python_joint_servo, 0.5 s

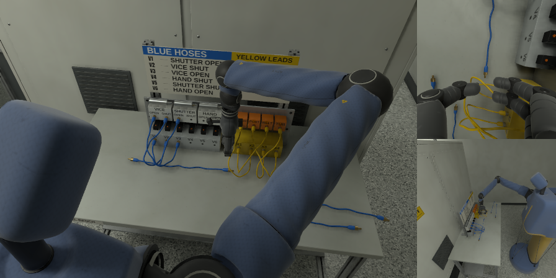R joints 107 36 -117 101 -72 10 149, 781 -226 144, -1 -1 -100, 100 6 -1, 22, tips 0 -23 159, 15 22 160, -15 21 160. Torso joints 762. Base. Camera -105 -270 1073, 70 10 -71, 14 -99 0
arm.servo_j([1.872, 0.637, -2.039, 1.762, -1.260, 0.182, 2.603])
arm.gripper.move(0.022)
arm.move_thumb(0.000, -0.023, 0.159)
arm.move_index(0.015, 0.022, 0.160)
arm.move_middle(-0.015, 0.021, 0.160)
torso.move(0.762)
base.move(0.000, 0.000, 0.000)

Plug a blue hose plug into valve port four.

arm.servo_j([1.760, 0.637, -2.041, 1.743, -1.202, 0.089, 2.623])
arm.move_thumb(0.000, -0.024, 0.159)
